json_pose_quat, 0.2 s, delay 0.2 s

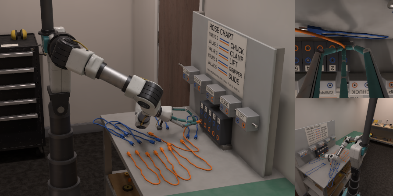R 670 -66 57, 93 0 -36, 18 86 47, 1, tips 0 -8 201, 11 5 201, 0 -1 196. Base. Camera -233 -2191 1025, 28 90 -34, 96 -29 1
{"arm": {"position": [0.670, -0.066, 0.057], "rotation": [0.548, 0.214, 0.795, 0.147], "gripper": 0.001, "thumb": [0.000, -0.008, 0.201], "index": [0.011, 0.005, 0.201], "middle": [0.000, -0.001, 0.196]}, "base": [0.000, 0.000, 0.000]}

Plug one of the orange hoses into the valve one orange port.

{"arm": {"position": [0.689, -0.070, 0.060], "rotation": [0.553, 0.217, 0.791, 0.145], "gripper": 0.002, "thumb": [0.000, -0.007, 0.199], "index": [-0.008, 0.003, 0.195], "middle": [-0.008, 0.004, 0.200]}}
